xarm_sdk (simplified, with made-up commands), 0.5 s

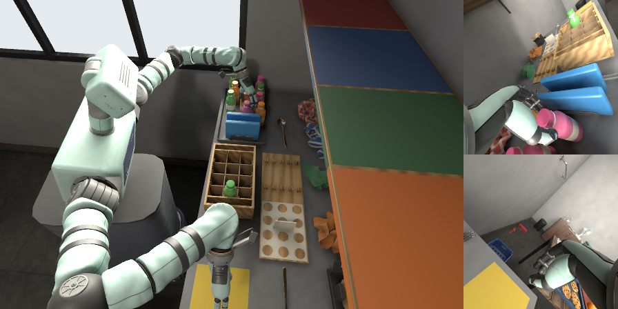R 441 -443 942, -2 -13 -99, -14 -98 14, 11, tips 13 27 105, 18 51 105, 3 52 105. L 581 327 903, 0 0 -100, -60 80 0, 42, tips 13 -12 104, 18 -67 105, 3 -67 105. Base. Camera 449 -569 1645, 5 63 -77, 100 -6 1
right.set_servo_cartesian([440.7, -443.0, 941.7, 172.2, 0.0, -8.4])
right.set_gripper_position(119)
right.move_thumb(12.6, 27.2, 104.6)
right.move_index(17.6, 50.7, 105.2)
right.move_middle(3.2, 51.5, 104.7)
left.set_servo_cartesian([580.7, 327.2, 902.9, -180.0, -0.2, -143.0])
left.set_gripper_position(446)
left.move_thumb(12.8, -11.8, 104.2)
left.move_index(17.7, -66.5, 105.1)
left.move_middle(3.1, -66.8, 105.0)
base.move(0.0, 0.0, 0.0)

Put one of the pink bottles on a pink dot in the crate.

right.set_servo_cartesian([440.6, -443.0, 941.7, 172.2, 0.1, -8.4])
right.set_gripper_position(112)
right.move_thumb(12.4, 27.3, 104.6)
right.move_index(17.3, 51.1, 104.6)
left.set_servo_cartesian([577.5, 329.5, 904.6, -180.0, -0.2, -143.0])
left.set_gripper_position(451)
left.move_thumb(12.9, -11.9, 104.3)
left.move_index(17.5, -66.4, 104.9)
